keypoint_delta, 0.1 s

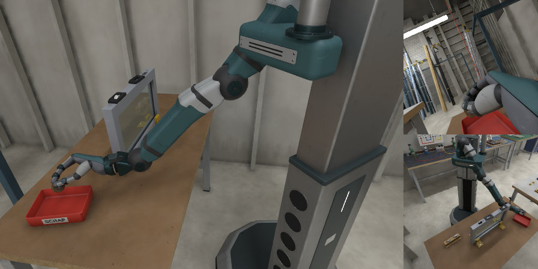R -420 496 553, -67 27 -69, -74 -26 62, 0, tips 16 39 124, 21 51 124, 4 58 125. Base. Camera 1343, -1 53 85, 100 2 0

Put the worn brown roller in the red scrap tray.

R500519500496498503503501497t498508497i500499500m500494498 B500500500
